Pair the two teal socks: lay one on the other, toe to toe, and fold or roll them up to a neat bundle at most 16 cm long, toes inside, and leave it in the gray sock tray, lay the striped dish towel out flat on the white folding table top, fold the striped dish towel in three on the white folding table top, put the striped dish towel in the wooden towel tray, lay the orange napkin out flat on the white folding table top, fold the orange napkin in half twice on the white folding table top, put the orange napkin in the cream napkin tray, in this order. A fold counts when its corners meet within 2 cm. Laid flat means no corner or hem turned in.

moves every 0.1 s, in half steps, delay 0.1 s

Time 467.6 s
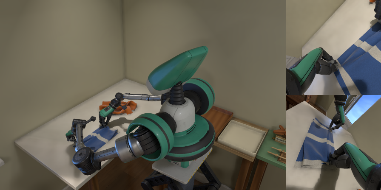C531 R435765588487599492416485447000t514541626i524551626m505547626r491540562l479540556e540711585 L399764544507600494569491428000t514463626i524451625m507451627r490460565l479461559e436705448

Rl500500498 Lr500500497l501499497
Rr499500497l500501498 Lt502474491r500500497
Rl500501498 Ll500500498
Rr500501497l500501498 Lr500500497l500500498
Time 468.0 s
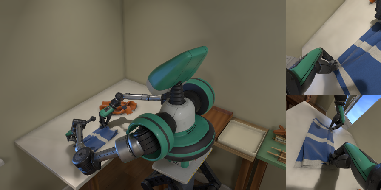C531 R435765588487599492416485447000t514541626i524551626m505547626r490540559l479541553e540711585 L399764544507600494569491428000t515462626i524451625m509451627r490460561l479460555e436705448

Rr500501498l500501498 Ll500500498
Lr500499497l500499498
Rr500501499 Ll500499498
Lr500499498l500499498
Rr500502499 Lr500499498
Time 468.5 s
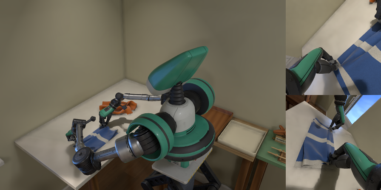C531 R435765588487599492416485447000t514541626i524551626m505547626r490541556l478542551e540711585 L399764544507600494569491428000t515461626i524451625m508450627r490459558l479459552e436705448

L500502500l500499499
Lr500499499
Lr500498499
L500500500
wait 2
R502494501 L499494497502500501500
R502486501 L500488496504500505500
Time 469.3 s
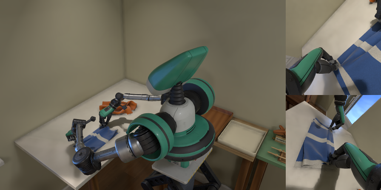C531 R435765588487599492416485447000t514541626i524551626m505547626r490543556l478542551e540711585 L399764544507600494569491428000t515461626i524451625m508450627r490457556l478458551e436705448

R502478504 L500482493506500506500
R505474503 L501478491506500506500
R507472504 L501476491506500506500
R507472504 L503474492507500507500
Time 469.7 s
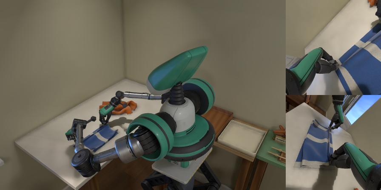C531 R435761588487599492416484448000t514541626i524551626m505547626r490543556l478542551e541710586 L399761542503600497569496428000t515461626i524451625m508450627r490457556l478458551e436705444

R507472504 L504474491
R506472502 L505476489503500502500
R509474501 L505476489502500504500
R510476499 L507478490
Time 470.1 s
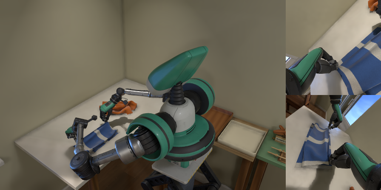C531 R437755589486599492416484448000t514542626i525551626m505547626r490543556l478542551e543708588 L399756541500600502569501428000t515461626i524451625m508450627r490457556l478458551e435704439

R512476500 L507476490502500501500e495486485
R511474498 L505476489502500501500
R511476498 L505478489502500501500
R511482498 L505480489502500501500
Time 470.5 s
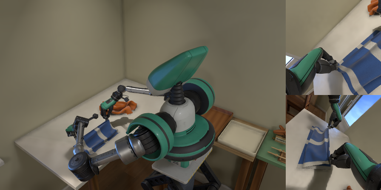C531 R439750588486599492416484448000t514542625i525552626m505547626r490543556l478542551e545707590 L401751539498600503569504428000t515461626i524450625m508451627r490457556l478458551e435701436

R510486499 L504482491501500503500
R507490500 L502488494
R504494500 L500494496
L498498496
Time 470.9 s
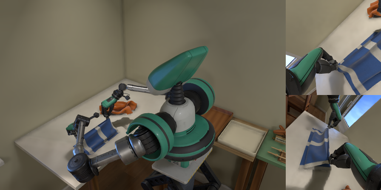C531 R440746587486599492416484448000t514542625i525553627m505547626r490543556l478542551e547706591 L402747538496600504569506428000t515461626i524450625m508451627r490457556l478458551e435700434

hold
hold
hold
L498498499500500500500
hold
hold
L497500498
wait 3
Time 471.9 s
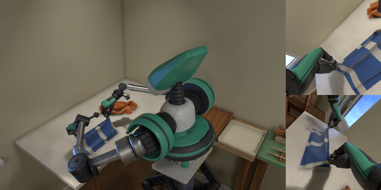C531 R440746587486599492416484448000t514542625i525553627m505547626r490543556l478542551e547706591 L402747538496600504569506428000t515461626i524450625m508451627r490457556l478458551e435700434

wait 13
R506496499 L500494496
R510492495498498499500 L504486493502500501500
R514488493 L509476489
R517484489 L513474487502500501500
R518482488 L516472486501500503500
